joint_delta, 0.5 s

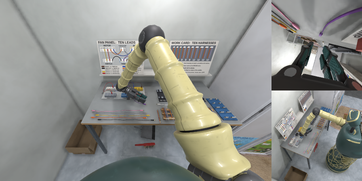R joints 119 3 17 94 -50 -97 -9, 644 -268 65, -56 -75 -37, 80 -60 0, 32. Torso joints 580. Base. Head -18 40. Camera 130 -27 638, 73 -24 -64, -31 -95 0

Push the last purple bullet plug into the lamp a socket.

R461489492484494500514488
